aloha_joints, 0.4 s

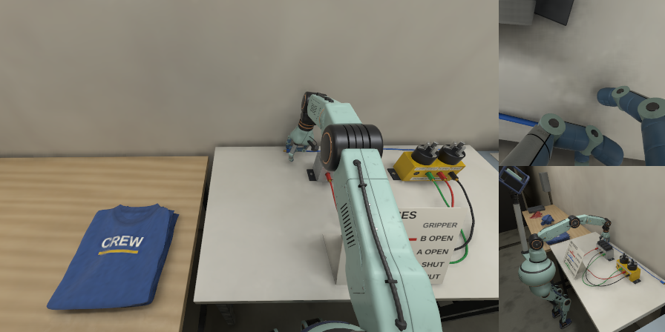R joints 15 63 42 9 71 -86, 647 -148 17, -2 12 -99, 37 92 10, 63, tips 0 28 102, 23 14 146, -55 32 147. Torso joints 281. Base. Camera 49 193 670, 66 -15 -74, -22 -98 0
[0.259, 1.092, 0.734, 0.150, 1.242, -1.504, 0.44, 0.000, 0.028, 0.102, 0.023, 0.014, 0.146, -0.055, 0.032, 0.147, 0.281, 0.000, 0.000, 0.000]

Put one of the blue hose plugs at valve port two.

[0.259, 1.092, 0.734, 0.150, 1.242, -1.504, 0.31, 0.000, 0.028, 0.102, 0.022, 0.013, 0.146, -0.028, 0.016, 0.147, 0.281, 0.000, 0.000, 0.000]
